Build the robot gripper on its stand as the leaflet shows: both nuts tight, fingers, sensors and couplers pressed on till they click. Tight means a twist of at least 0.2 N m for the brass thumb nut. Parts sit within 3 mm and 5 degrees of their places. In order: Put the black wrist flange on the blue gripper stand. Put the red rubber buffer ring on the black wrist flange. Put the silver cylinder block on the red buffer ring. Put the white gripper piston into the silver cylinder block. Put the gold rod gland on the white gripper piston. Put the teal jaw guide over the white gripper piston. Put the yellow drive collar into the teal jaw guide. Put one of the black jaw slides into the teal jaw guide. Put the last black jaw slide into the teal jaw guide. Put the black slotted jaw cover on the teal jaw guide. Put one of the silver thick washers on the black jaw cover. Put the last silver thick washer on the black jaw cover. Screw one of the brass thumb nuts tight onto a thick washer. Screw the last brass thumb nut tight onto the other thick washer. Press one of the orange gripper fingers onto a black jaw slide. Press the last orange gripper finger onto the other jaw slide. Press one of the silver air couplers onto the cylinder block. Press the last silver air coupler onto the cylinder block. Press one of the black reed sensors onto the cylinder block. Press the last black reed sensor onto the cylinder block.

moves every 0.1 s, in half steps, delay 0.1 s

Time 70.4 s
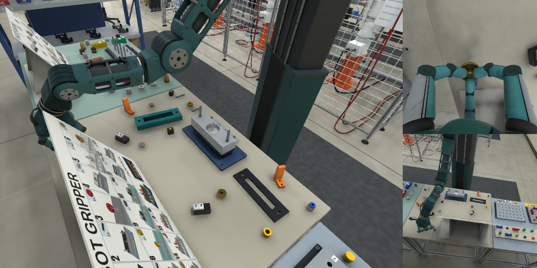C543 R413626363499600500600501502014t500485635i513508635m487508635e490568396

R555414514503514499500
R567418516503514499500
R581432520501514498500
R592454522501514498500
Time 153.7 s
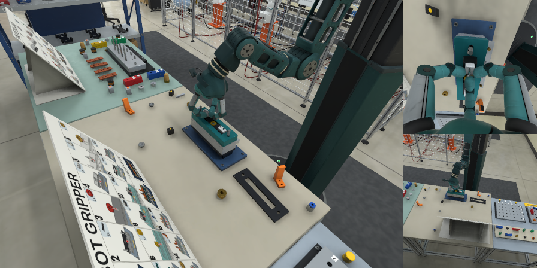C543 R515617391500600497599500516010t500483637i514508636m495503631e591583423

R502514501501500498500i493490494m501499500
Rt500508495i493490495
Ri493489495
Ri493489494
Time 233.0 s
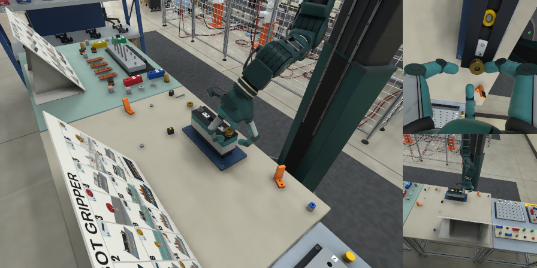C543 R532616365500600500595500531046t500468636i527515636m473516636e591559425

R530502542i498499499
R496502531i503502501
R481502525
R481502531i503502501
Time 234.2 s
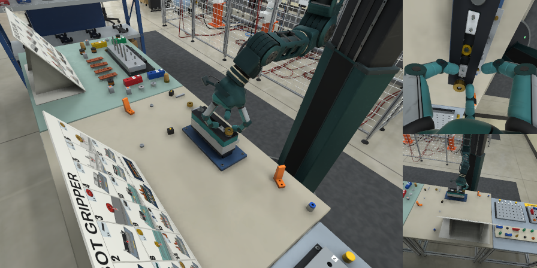C543 R525617380501600500595499531047t500469636i528516636m472516636e594559429

R498498467
R493496463m500500501
R485496464
R474500474
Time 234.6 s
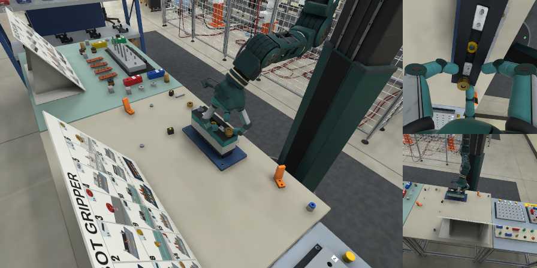C543 R525616375500600500595500532050t500468636i528516636m468518638e592559427

R471502491m505497499
R479502504m505497498
R516500504
R548500498
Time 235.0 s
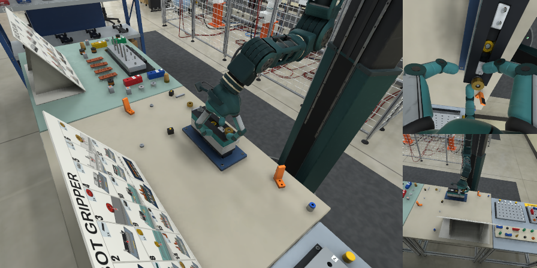C543 R524616371500600500595500531048t500468636i529517637m473516636e590559425

R538500502
R509502506m499500500
hold
R495502507
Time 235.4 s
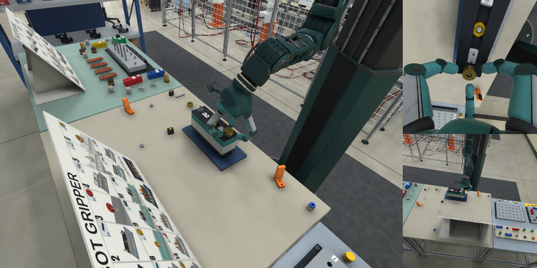C543 R529616371500600500595500531047t500468636i528516637m473516636e592559427

hold
hold
R483500474
R468500452
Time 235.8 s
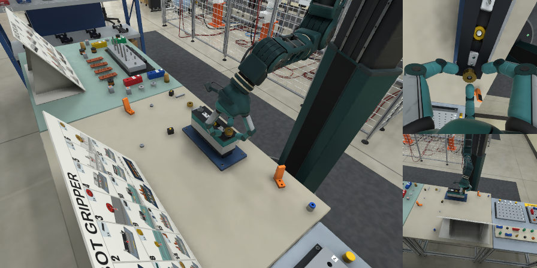C543 R527616369500600500595500531047t500468636i528516637m473516636e590559425

R483500467
R507500492
R522500500i494496498
R527500498i493496498
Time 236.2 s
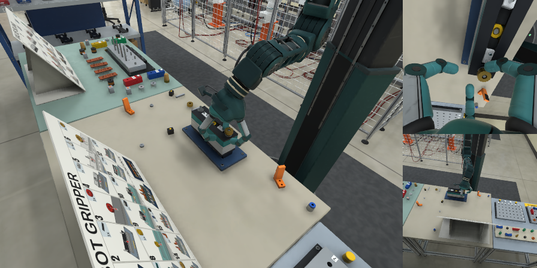C543 R525616366500600500595500531051t500468636i532519638m473516636e588558423

R529502492i493496497
R529502486i492496497
R529500477
R529500475i492495497
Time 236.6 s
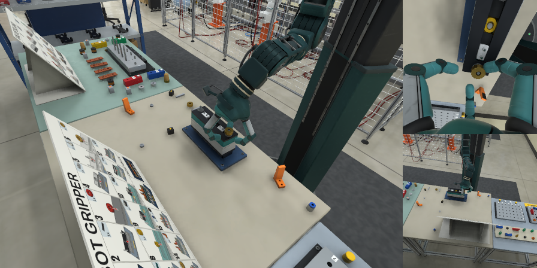C543 R529616366500600500595500531050t500468636i532518637m473516636e589559423

R537500504
R544500540i491495496
R526502547i499499500
R495502533i503502501
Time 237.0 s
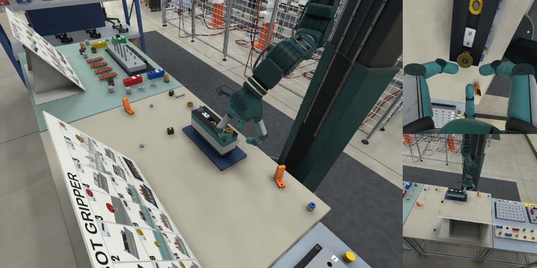C543 R537616369499600500595501531044t500468636i523513634m473516636e595559430

R483502526i504503502
R482502529
R483502536i502501501
R488502545
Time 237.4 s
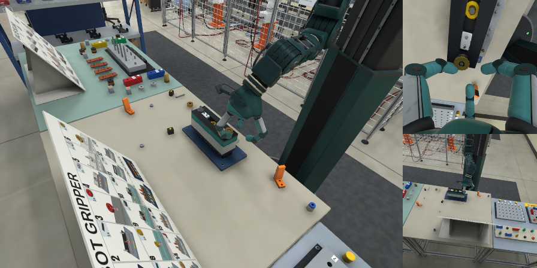C543 R535616369499600499595501532048t500466637i527516636m473516636e595559430

R498504553
R504506543t500506498
R491506505t500509497
R472502469t500508497
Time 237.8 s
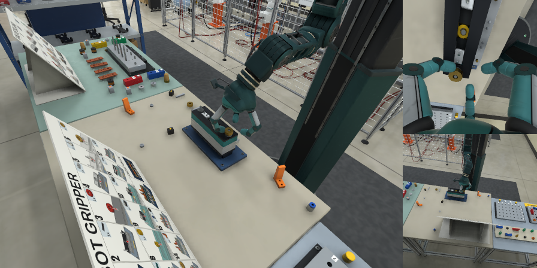C543 R532616376500600499595500531048t500466637i528516636m473516636e596559431

R476500464t500505498
Rt500500501
Rt500498501
Rt500497501
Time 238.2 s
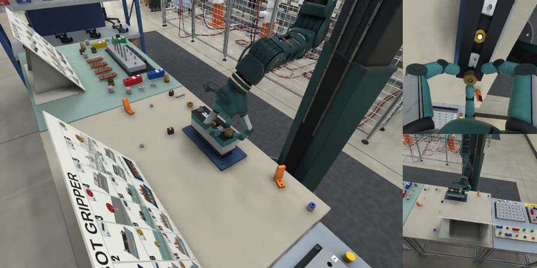C543 R527617372500600500595500531046t500469636i528516636m473516636e592559427

R512498496
hold
R499502502500496500500t500502500i498499500m502499500
R496500505500472500500t500505500i496498500m504498500
